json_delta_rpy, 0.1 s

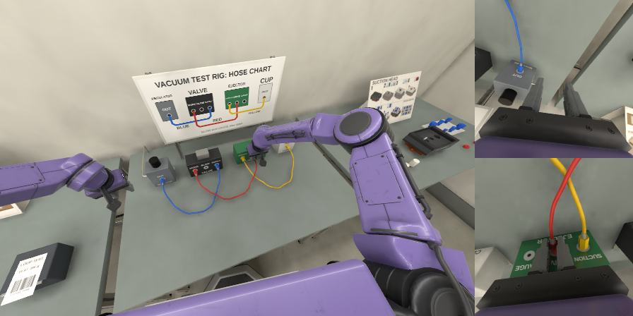R 637 -193 58, 29 4 -96, -14 99 0, 17. L 471 343 179, 29 10 -95, -34 94 0, 40. Base. Head -10 50. Camera 126 -14 697, 63 -11 -77, -18 -98 0

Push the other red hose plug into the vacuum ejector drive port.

{"right": {"grip": 0.42}}
